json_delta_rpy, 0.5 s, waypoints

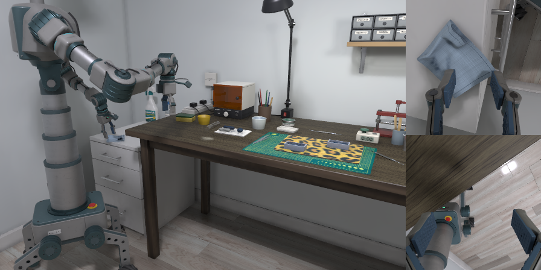R 451 -237 868, 0 0 -100, 0 -100 0, 96. L 254 321 648, 19 13 -97, -81 -53 -23, 48. Base. Camera 76 -1469 1151, 38 88 -29, 92 -40 0

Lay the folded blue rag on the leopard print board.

{"right": {"position": {"x": -0.5, "y": -0.2, "z": 0.1}, "rotation": {"roll": 0.0, "pitch": -0.1, "yaw": 0.0}}, "left": {"position": {"x": -45.7, "y": -34.6, "z": -30.0}, "rotation": {"roll": 21.8, "pitch": -30.1, "yaw": -5.9}}}
